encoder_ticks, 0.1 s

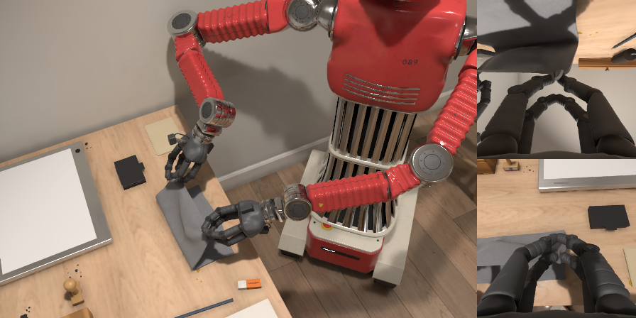R joints 43 75 -46 123 -146 85 2, 508 -482 731, 44 -44 -79, -71 -70 -1, 0, tips 18 -3 147, 18 6 148, -18 12 148, -18 -4 147. L joints 73 -9 -86 55 41 -11 -68, 643 -317 732, 46 -83 -32, 87 49 0, 1, tips 19 7 147, 18 -10 146, -18 -5 146, -18 5 146. Torso joints 270. Camera 1215 30 1793, -59 -26 -76, -35 93 -4
2536,2905,1520,3447,385,3018,2070,0,18,-3,147,18,6,148,-18,12,148,-18,-4,147,2876,1945,1072,2671,2513,1928,1276,1,19,7,147,18,-10,146,-18,-5,146,-18,5,146,270

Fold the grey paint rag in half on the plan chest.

2491,2887,1492,3459,329,3009,2118,0,18,27,127,18,-38,114,-18,-30,118,-18,37,116,2882,1948,1025,2667,2550,1889,1276,0,19,-23,127,18,31,119,-18,34,117,-18,-34,117,270
